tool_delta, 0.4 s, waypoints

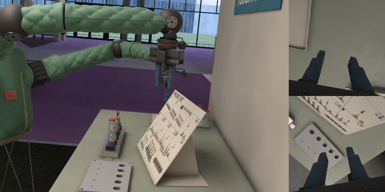R 83 193 1267, 0 100 0, 88 0 -48, 34. L 145 366 1912, 0 100 -1, -4 -1 -100, 42. Base. Camera 1375, 1 19 98, 100 -8 0

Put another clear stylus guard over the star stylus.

R500500500500500500500 L568365521500500500500 B500500500
